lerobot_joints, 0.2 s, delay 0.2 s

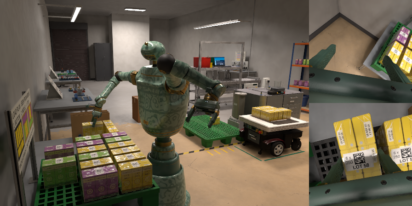R joints 88 95 -121 112 -138 43 39, 353 -508 248, 34 -7 -94, -23 -97 -1, 75. L joints 129 26 88 135 55 131 -17, 220 558 515, 74 16 -66, 21 -98 0, 110. Torso joints 321. Base. Camera 983 1283 838, -56 -80 -22, -82 58 0
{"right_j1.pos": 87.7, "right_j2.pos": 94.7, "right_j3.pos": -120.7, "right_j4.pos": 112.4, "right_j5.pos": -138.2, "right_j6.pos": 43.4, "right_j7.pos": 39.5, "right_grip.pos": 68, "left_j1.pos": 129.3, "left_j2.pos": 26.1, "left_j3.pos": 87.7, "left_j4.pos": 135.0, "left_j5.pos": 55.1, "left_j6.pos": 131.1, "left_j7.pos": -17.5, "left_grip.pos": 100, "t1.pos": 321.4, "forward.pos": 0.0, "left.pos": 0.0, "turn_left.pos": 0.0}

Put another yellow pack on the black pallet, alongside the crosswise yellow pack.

{"right_j1.pos": 85.5, "right_j2.pos": 94.3, "right_j3.pos": -123.4, "right_j4.pos": 110.7, "right_j5.pos": -141.6, "right_j6.pos": 38.1, "right_j7.pos": 44.5, "right_grip.pos": 57, "left_j1.pos": 129.2, "left_j2.pos": 26.4, "left_j3.pos": 87.9, "left_j4.pos": 134.8, "left_j5.pos": 55.2, "left_j6.pos": 131.1, "left_j7.pos": -17.4, "left_grip.pos": 100, "t1.pos": 321.8, "forward.pos": 0.0, "left.pos": -0.1, "turn_left.pos": 0.0}
